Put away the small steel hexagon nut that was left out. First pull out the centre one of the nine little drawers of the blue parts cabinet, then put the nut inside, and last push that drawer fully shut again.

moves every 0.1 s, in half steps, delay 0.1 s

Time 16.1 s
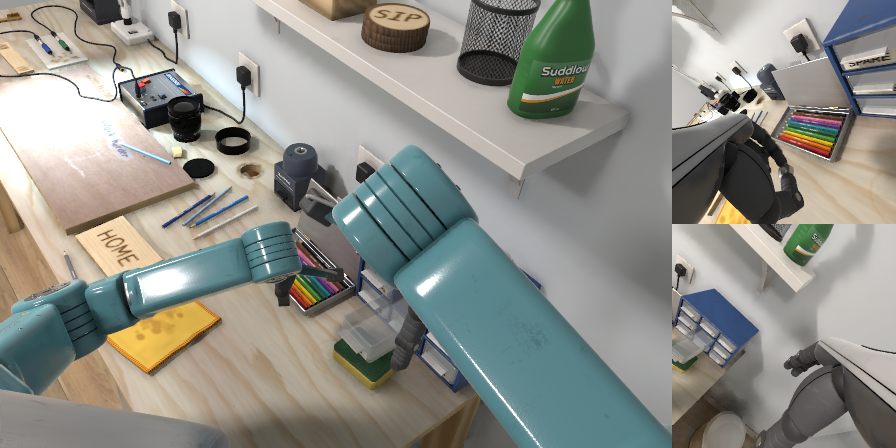C541 R536608345500600500579500562096t515488623i521606624m504606625e551575267 L494685423504600502512501401004t518467606i518440608m506456565e425657379

L566482475502540496500e521492504
L571488474502538496500e524494505
L571488474502538496500
L569490472502540496500
L568490473502538496500
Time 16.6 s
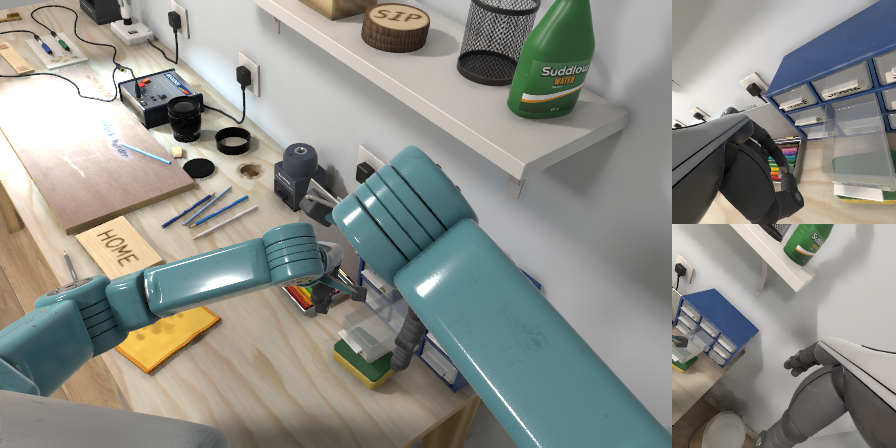C541 R536608345500600500579500562096t515488623i521606624m504606625e551575267 L512680416507600501476503403004t518467606i518440608m506456565e432655380

L566498477502536496500
L563506484502532496500
L548518496502522499500t499499499m500499499
L529524505
L512520506
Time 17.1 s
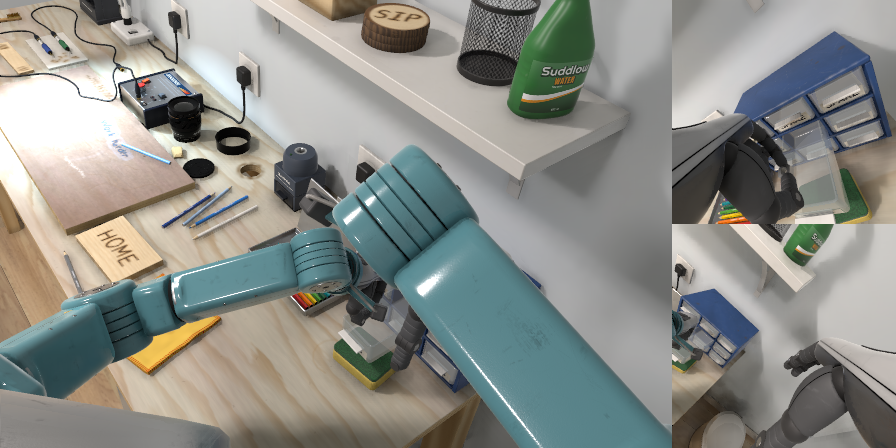C541 R536608345500600500579500562096t515488623i521606624m504606625e551575267 L527682412509600501451505413004t518468606i518440608m506456565e440656379

hold
hold
hold
L506512505
L513524507
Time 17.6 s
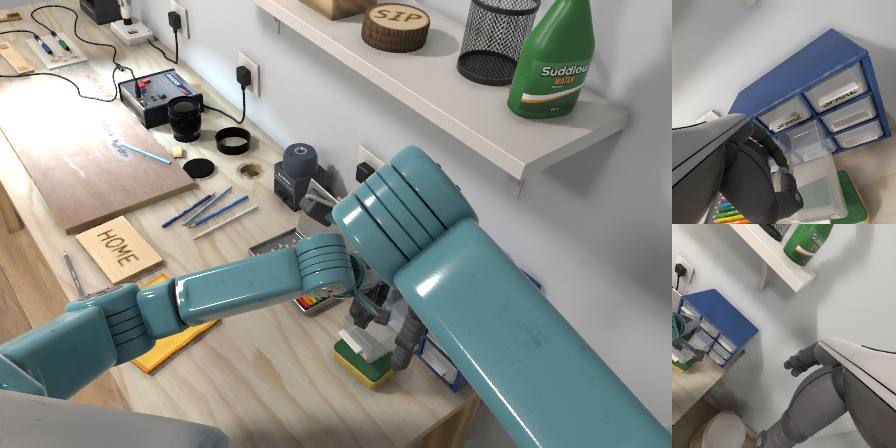C541 R536608345500600500579500562096t515488623i521606624m504606625e551575267 L528684413509600501451505413005t518468606i518440608m506455564e442656379

L516532508
L515530506
L514528505
L511526504
L508526504
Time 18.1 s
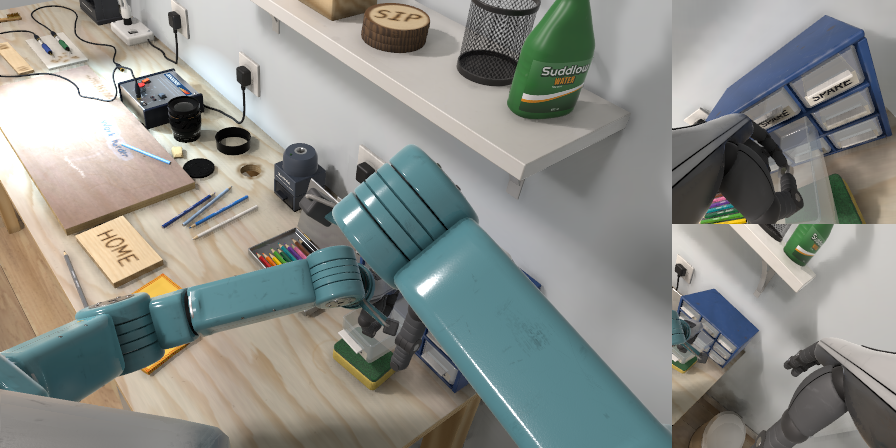C541 R536608345500600500579500562096t515488623i521606624m504606625e551575267 L532691415509600501451505413005t518468606i518440608m506455564e445658377

L508524504
L508522504
L506520505
L505512504
hold
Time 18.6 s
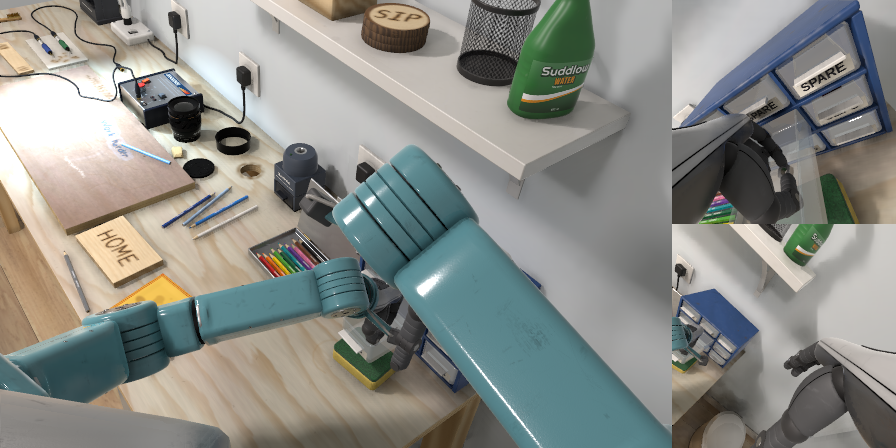C541 R536608345500600500579500562096t515488623i521606624m504606625e551575267 L534697416509600501451505413005t518468606i518440608m506455564e447660375

hold
Li501505497
hold
Lt499499500i500503499
Lt500499500i500500501
